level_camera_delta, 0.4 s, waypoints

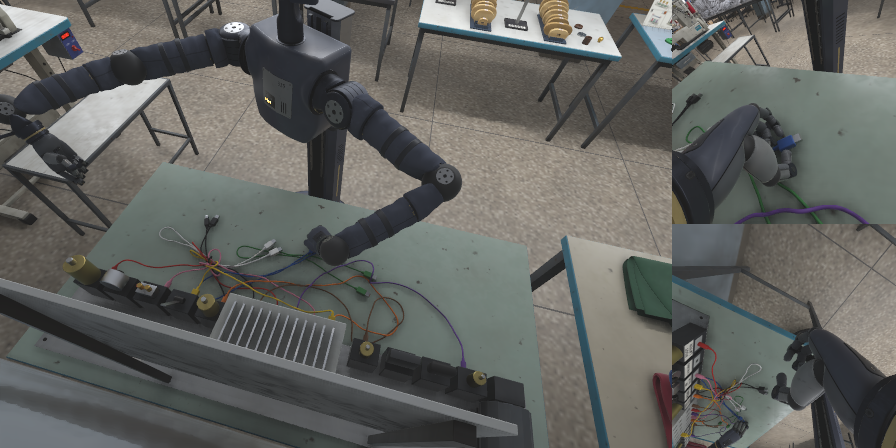R -679 709 619, 84 34 -41, -31 94 15, 10, tips 18 29 107, 18 65 108, 6 43 74, -10 41 66, -22 40 59. L 21 861 511, 20 97 16, 61 0 -79, 13, tips 17 -27 106, 17 -67 107, 7 -43 74, -10 -40 66, -21 -39 60. Base. Camera 862, 4 82 57, 100 -5 0

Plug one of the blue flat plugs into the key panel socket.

R500500500t500500499i500501500m500500500r500500500l500500500 L499508501500501500501t500500500i500499500m500500500r500501499l500500500 B500500500
